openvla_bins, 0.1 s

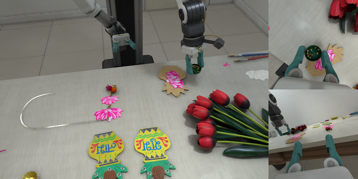R -40 -174 900, 22 59 -78, -97 18 -13, 65. L 216 -80 770, 20 82 54, -78 47 -41, 43. Camera 1311, -3 -69 -72

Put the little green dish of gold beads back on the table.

128 128 128 128 128 128 230 134 132 127 126 118 118 143
